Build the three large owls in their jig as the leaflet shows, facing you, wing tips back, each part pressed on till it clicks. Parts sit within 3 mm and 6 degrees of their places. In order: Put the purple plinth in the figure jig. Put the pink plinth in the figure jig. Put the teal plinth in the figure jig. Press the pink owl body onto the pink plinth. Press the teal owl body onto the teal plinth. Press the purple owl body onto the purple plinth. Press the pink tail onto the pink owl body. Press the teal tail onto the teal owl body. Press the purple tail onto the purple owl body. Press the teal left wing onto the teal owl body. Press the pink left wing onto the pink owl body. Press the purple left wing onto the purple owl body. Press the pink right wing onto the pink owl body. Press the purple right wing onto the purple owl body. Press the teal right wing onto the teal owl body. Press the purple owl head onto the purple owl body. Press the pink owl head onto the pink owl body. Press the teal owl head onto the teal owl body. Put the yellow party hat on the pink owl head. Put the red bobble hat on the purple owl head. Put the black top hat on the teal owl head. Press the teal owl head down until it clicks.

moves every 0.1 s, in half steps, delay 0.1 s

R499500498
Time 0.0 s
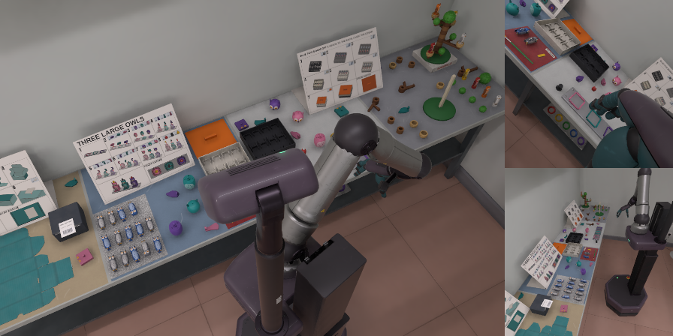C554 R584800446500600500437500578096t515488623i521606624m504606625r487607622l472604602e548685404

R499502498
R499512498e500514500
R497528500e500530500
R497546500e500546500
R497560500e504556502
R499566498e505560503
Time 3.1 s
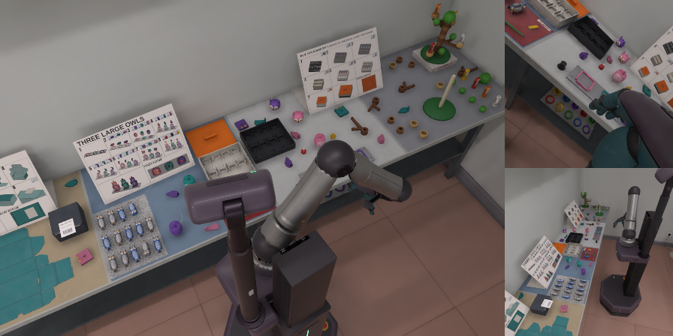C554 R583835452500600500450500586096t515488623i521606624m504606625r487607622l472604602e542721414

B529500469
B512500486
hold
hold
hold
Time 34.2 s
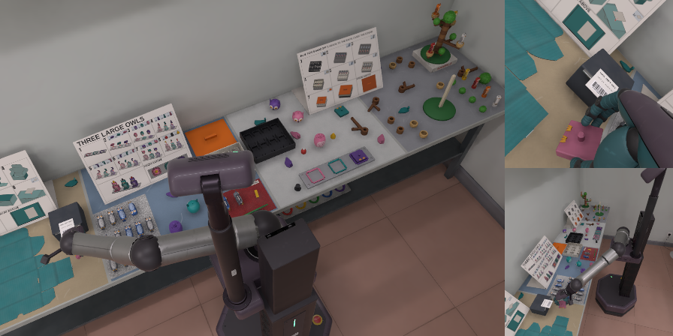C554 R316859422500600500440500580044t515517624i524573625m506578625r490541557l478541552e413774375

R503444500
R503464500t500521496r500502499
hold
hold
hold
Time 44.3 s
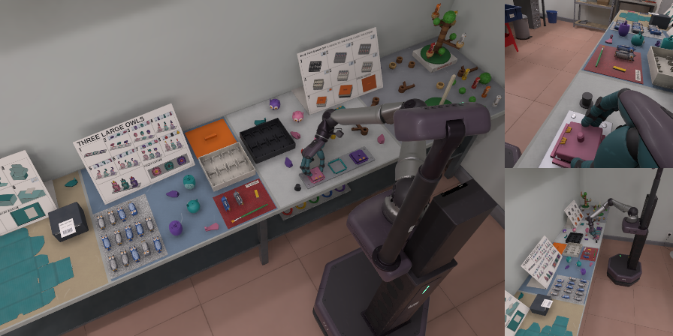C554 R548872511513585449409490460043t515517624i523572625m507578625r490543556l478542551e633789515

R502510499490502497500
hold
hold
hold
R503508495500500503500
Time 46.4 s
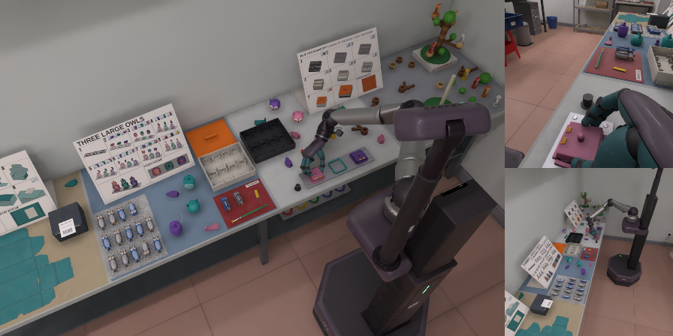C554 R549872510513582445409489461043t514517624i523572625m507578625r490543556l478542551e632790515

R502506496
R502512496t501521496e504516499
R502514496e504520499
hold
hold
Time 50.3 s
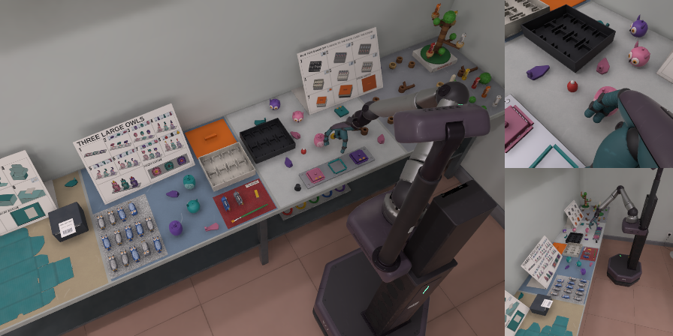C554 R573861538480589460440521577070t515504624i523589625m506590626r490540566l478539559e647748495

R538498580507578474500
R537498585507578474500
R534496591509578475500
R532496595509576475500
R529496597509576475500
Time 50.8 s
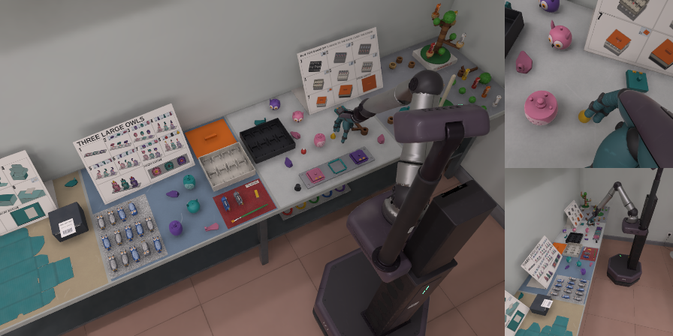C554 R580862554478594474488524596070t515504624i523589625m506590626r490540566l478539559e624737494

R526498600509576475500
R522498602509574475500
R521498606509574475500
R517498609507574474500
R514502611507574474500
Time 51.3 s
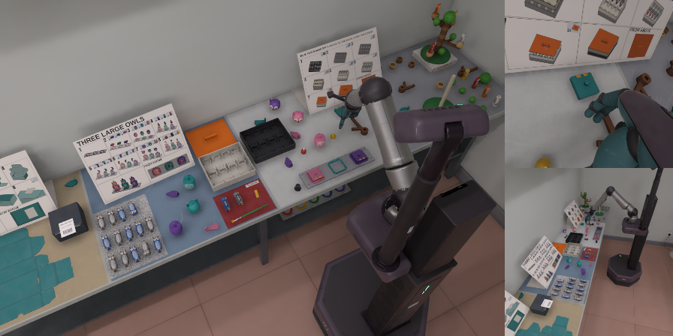C554 R586862578484598490547516587070t515504624i523589625m506590626r490540566l478539559e579745494

R512504611507572474500
R509510605507568477500
R509514595505562478500
R509520575505550483500
R507522553503536488500
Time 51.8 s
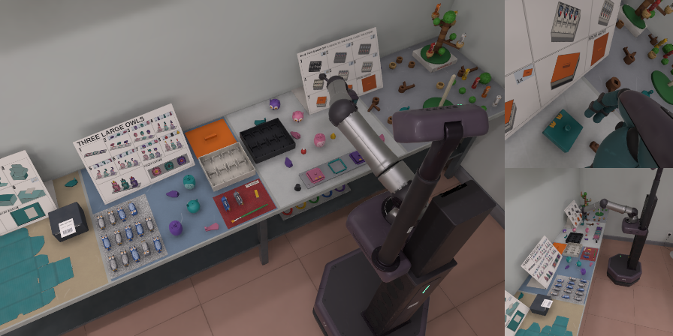C554 R589863600497600499582503557070t515504624i523589625m506590626r490540566l478539559e565775501

R505518529502522493500
hold
hold
hold
hold
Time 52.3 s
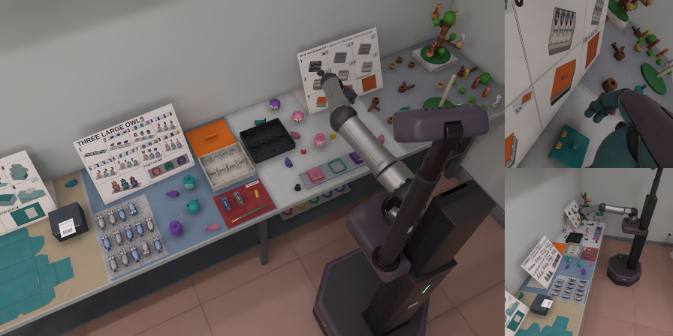C554 R589866603500600500587500549070t515504624i523589625m506590626r490540566l478539559e567783504

hold
hold
hold
R503498500
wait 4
R503514495
R504528492
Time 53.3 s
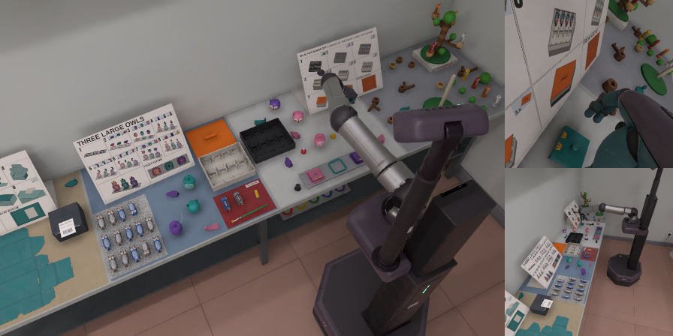C554 R589866604500600500587500549070t515504624i523589625m506590626r490540566l478539559e568784504

R504536492499498498500
R502532493
R502528496
R502524499
R502524499
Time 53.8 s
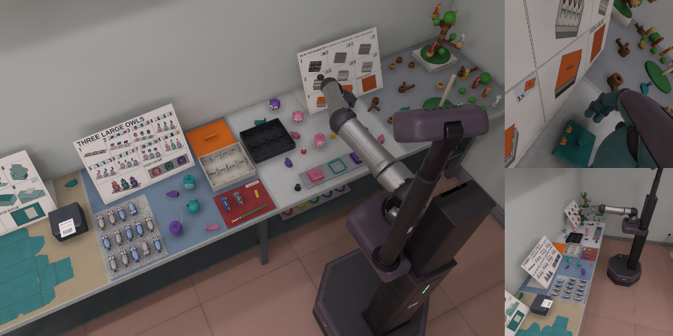C554 R590873603500600499587500549070t515504624i523589625m506590626r490540566l478539559e568787504

R502522499
hold
R502506499
hold
hold
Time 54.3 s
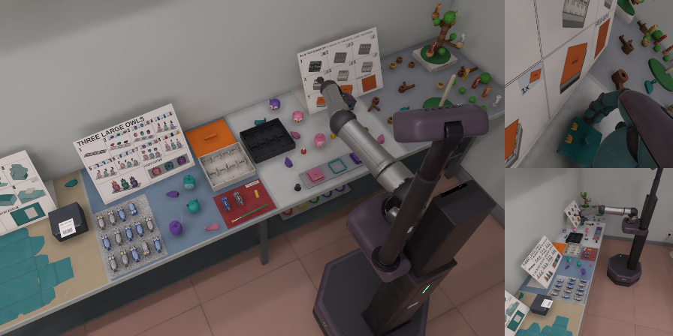C554 R590876603500600499587500549070t515504624i523589625m506590626r490540566l478539559e568790505

hold
Rt500505500i501495500m500495500
hold
Ri500495500m500495500
Rt500504500i500495500m500495500
Rt500504500i500495500m500495500
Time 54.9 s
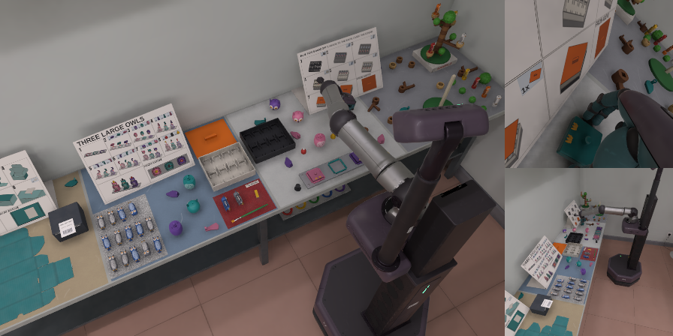C554 R590876603500600499587500549059t515509624i524583625m506584626r490540566l478539559e568790505

Rt500504500i500495500m500495500
Rt500504500i500495500m500495500
Rt500504500i500495500m500495500
Rt500499500i500499500m500495500
Rt499500500m500499500
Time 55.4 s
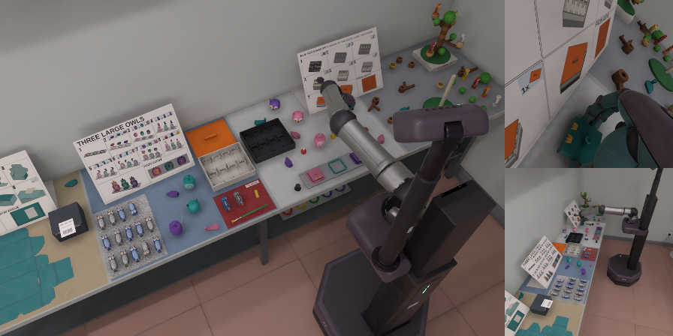C554 R590876603500600499587500549050t515512625i524577625m506577626r490540566l478539559e568790505

Rt500509499i499496499m500497498r500500499l500500499
Rt501519498i499492499m500494498r500500497l501500497
Rt502524496i499489498m500490497
R502496499r500500497l501501497
R502492499i499488498m500488497r500500497l501501497
R502482499
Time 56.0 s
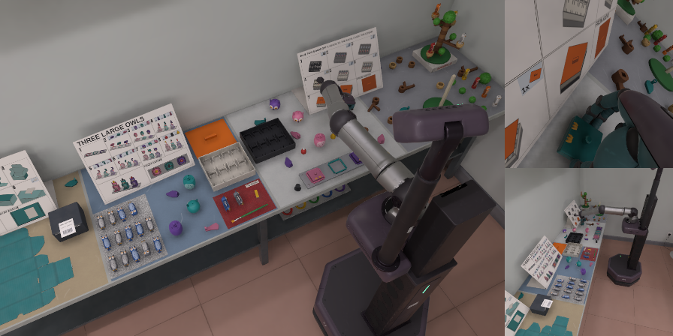C554 R590876603500600499587500549047t515515624i524577625m506577625r490540562l479539556e568789505

R500472497t501522496r500500497l500500498
R500458497
R502450499r500501497l500500498
R503450498
R502456499
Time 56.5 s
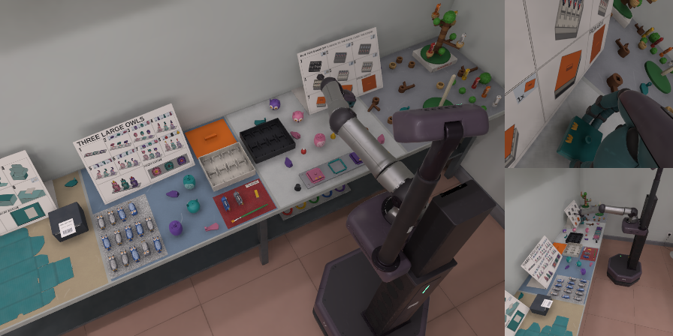C554 R590869603500600499587500549047t515515624i524576625m506576625r490540558l479540553e567784504

R502470496r499501499l500501499
hold
hold
R502498499r500501499l500501499
hold
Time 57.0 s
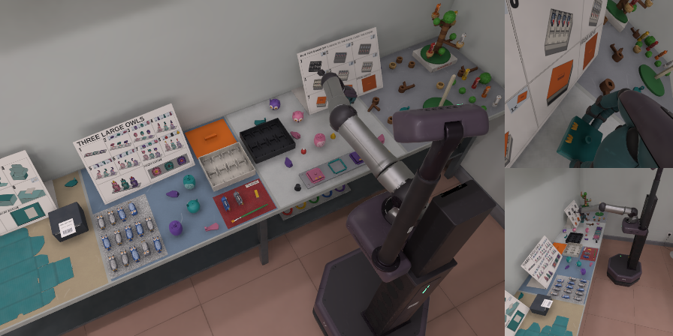C554 R590865603500600499587500549047t515515624i524576625m506576625r490542556l478541551e567782503

hold
R498492488501490494500
R494486477500476490500
R489482457496458482500
R486482444494444477500
R485488433489432473500
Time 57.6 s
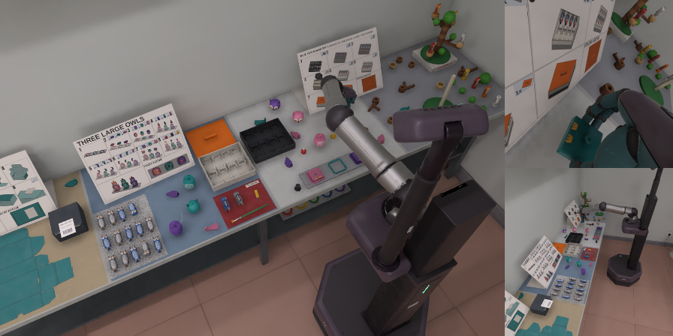C554 R589863598508600499576494565046t515515624i524576625m506576625r490542556l478542551e560775497

R483492427486426470500
R483494424482422471500
R482496422479422473500
R483496424474422477500
R482498422471422480500
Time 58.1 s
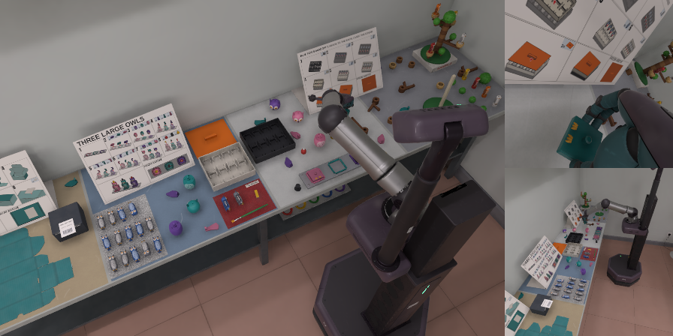C554 R586861584527596497536493593046t515515624i524576625m506576625r490542556l478542551e554764487

R483498421471422482500
R483498421469422486500
R485498420467424491500
R485498420465424495500
R485498420464422500500
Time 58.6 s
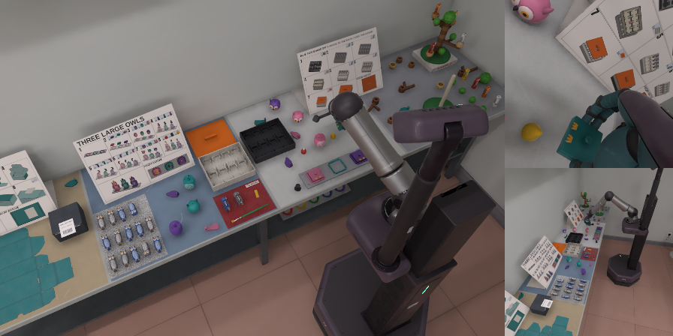C554 R583861568541591496482513598046t515515624i524576625m506576625r490542556l478542551e563747484

R485496420465422505500
R486496422466422509500
R488494420467422513500
R488496420468422518500
R489494422469422522500
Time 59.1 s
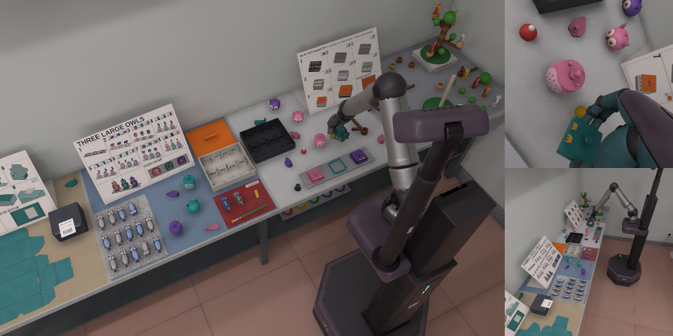C554 R580862550540592496430533564046t515515624i524576625m506576625r490542556l478542551e603733491

R489494425471424525500
R490496423476424527500
R491498425478424530500
R491500425481422533500
R491502425485422535500m499489498r500501499
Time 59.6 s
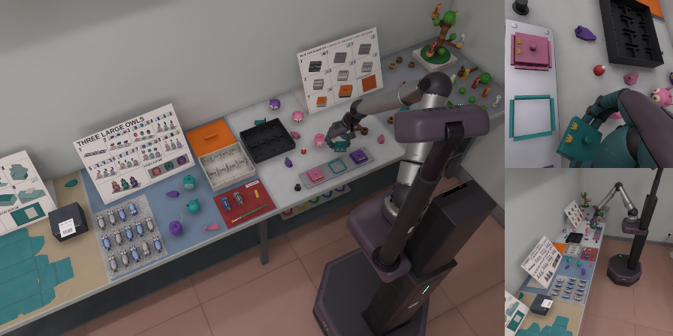C554 R577862535525597499404525512046t515515624i524576625m506576625r490542556l478542551e638743495

R493506427487424536500
R492510429492428535500
R494516438494436531500
R494524454497452522500
R496530470498470514500
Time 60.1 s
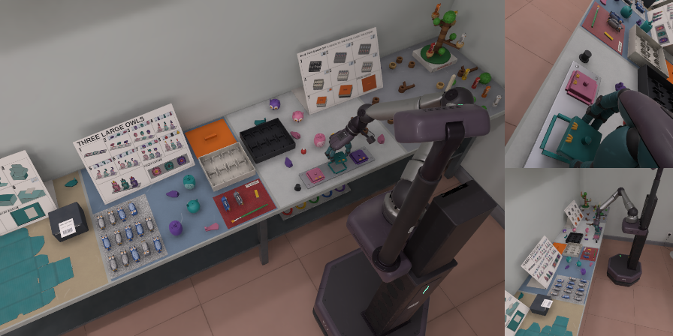C554 R574865522504600500407504464046t515515624i524576625m505576626r490543555l478542551e658761497

R498524484
R499514493500494503500
hold
hold
hold
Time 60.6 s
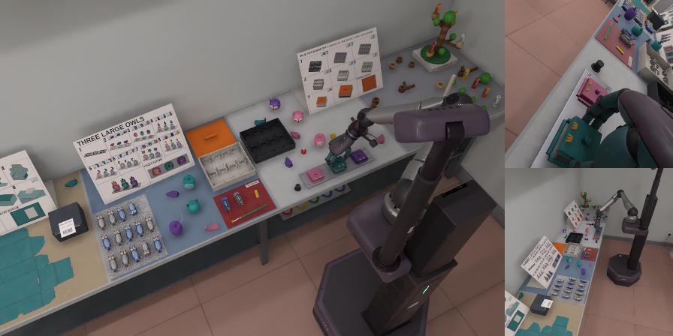C554 R574868520501600500409501458046t515515624i524576625m505576626r490543555l478542551e659766498

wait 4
R498498497
hold
hold
hold
R502500499
hold
R503504500501498502500
R501506502502498503500
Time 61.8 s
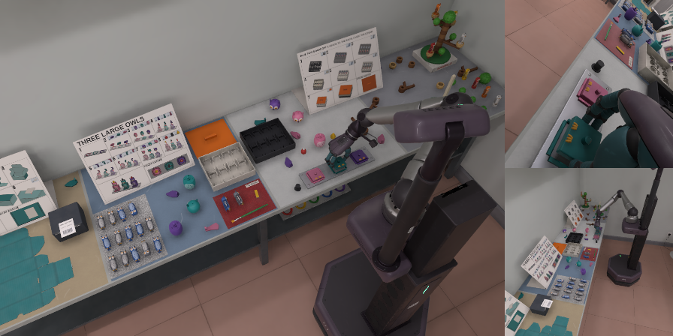C554 R574868520501600500409501458046t515515624i524576625m505576626r490543555l478542551e659766498

R501514502
R500518500
R502518499503500500500
R499516498
R499512498
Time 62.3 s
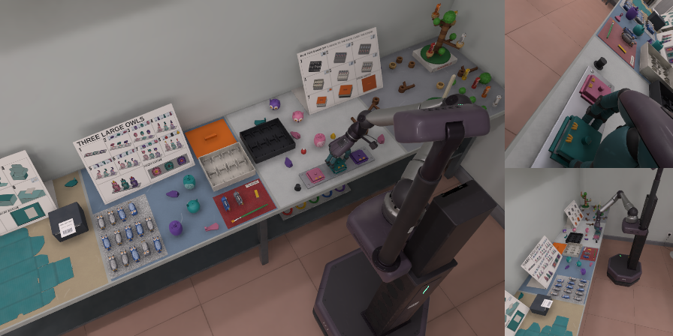C554 R574871521499600502410500457046t515515624i524576625m505576626r490543555l478542551e660768499

R499510498
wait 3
Rt500517497i500491499m500492498
R500500497t500506500i500497500m500497500
Rt500499500i500501500m500501500
Rt500497500i500503500m500503500
Rt500496500i500505500m500505500
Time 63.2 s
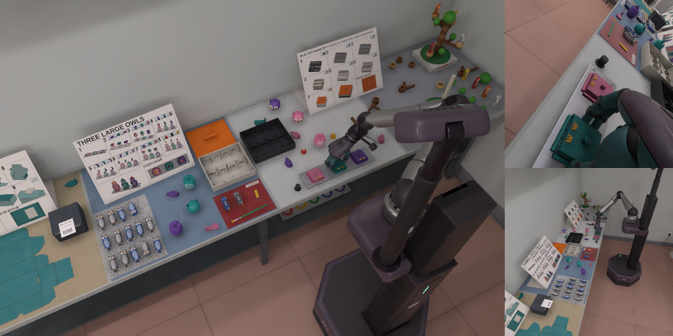C554 R574873520499600502410500457049t515513625i524577625m506577626r490543555l478542551e660769499

Rt500488500i500515500m500516500r500498504l500499504
Rt500490500i500512500m500517500r500499503l500499503
Rt500494500i500507500m501513499r500498507l501498506
R502496499m501502500r500499504l500500503
R500474500t500501500m501497500l500500503e507492492
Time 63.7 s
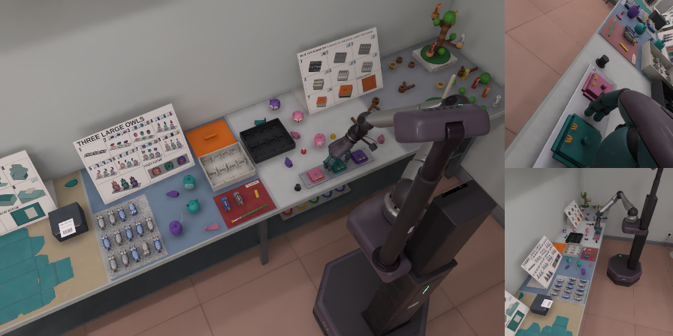C554 R574873520499600502410500457075t515502625i524591625m506594625r490541560l478540554e659769499

R497450505500502500500r500500502l500500502e507478487
R484432531498512501500m500498500r500500502e495468491
R467430565498526501500r500500502e477468503
R449446599497540500500r500500502l501500501
R439468620497548500500r500500502
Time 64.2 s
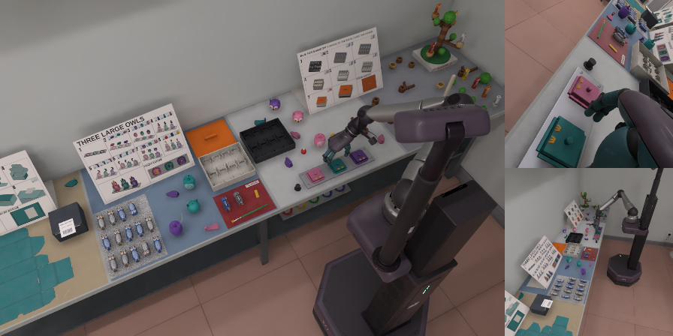C554 R572864525499600502407500462073t515503625i524590626m507591625r490540564l478540558e659765498

R437484624499550498500
R441494616500546500500l500499501
R452496594500538500500
R463498573500530500500
R478498543
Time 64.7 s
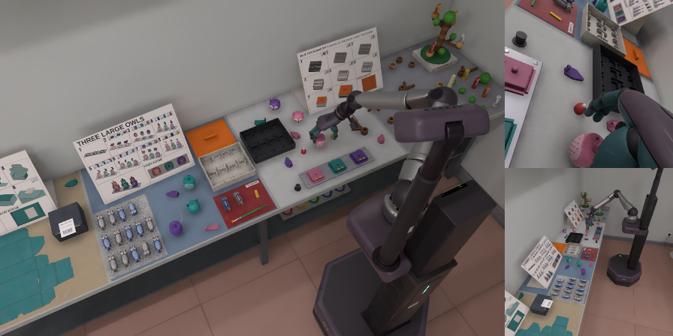C554 R559860549500600500400500495073t515503625i524590626m507591625r490540566l479539560e645765506

hold
hold
hold
hold
R502516499500502500500
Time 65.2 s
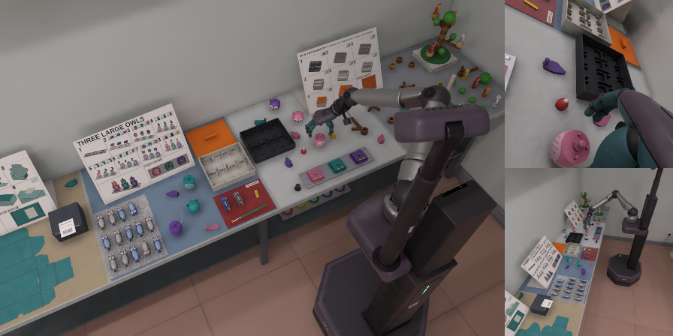C554 R557860553500600500400500501073t515503625i524590626m507591625r490540566l479539560e643765506

R504530499
R504538499
R502532499
R500526497
R500524497503500500500
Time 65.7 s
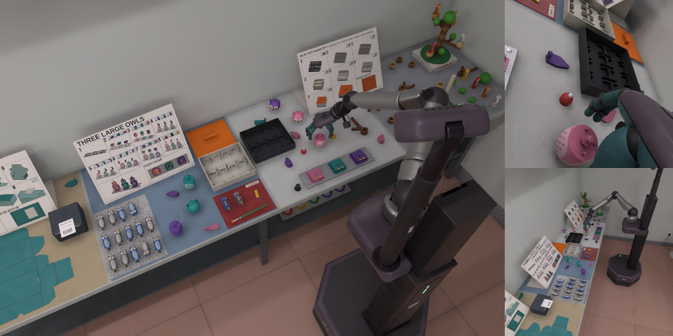C554 R558866554500600500400500502073t515503625i524590626m507591625r490540566l479539560e642768508

R500524497
R500522497
R500516500
R500508500
hold
